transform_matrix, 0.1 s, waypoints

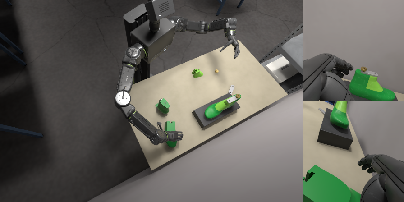R 584 -343 88, -11 25 -96, 74 67 9, 81, tips 13 -23 96, 18 102 96, 4 103 97, -11 103 94, -24 100 76. L 496 260 322, 19 -82 -54, -98 -14 -13, 81, tips 13 10 103, 18 -89 104, 3 -89 105, -11 -90 102, -24 -88 86. Base. Camera 577 -581 1099, -24 28 -93, 71 71 3
right matrix: -0.664 0.739 -0.109 0.584 0.702 0.668 0.247 -0.343 0.255 0.087 -0.963 0.088; gripper: 0.081; thumb: 0.013 -0.023 0.096; index: 0.018 0.102 0.096; middle: 0.004 0.103 0.097; ring: -0.011 0.103 0.094; little: -0.024 0.100 0.076
left matrix: -0.034 -0.981 0.191 0.496 -0.555 -0.140 -0.820 0.260 0.831 -0.134 -0.540 0.322; gripper: 0.081; thumb: 0.013 0.010 0.103; index: 0.018 -0.089 0.104; middle: 0.003 -0.089 0.105; ring: -0.011 -0.090 0.102; little: -0.024 -0.088 0.086
base: 0.000 0.000 0.000

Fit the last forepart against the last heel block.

right matrix: -0.661 0.743 -0.108 0.582 0.706 0.664 0.244 -0.344 0.253 0.085 -0.964 0.055; thumb: 0.013 -0.024 0.095; middle: 0.003 0.102 0.097; ring: -0.011 0.104 0.093; little: -0.024 0.100 0.077
left matrix: -0.035 -0.981 0.192 0.496 -0.555 -0.141 -0.820 0.260 0.831 -0.135 -0.540 0.322
base: 0.000 0.000 0.001
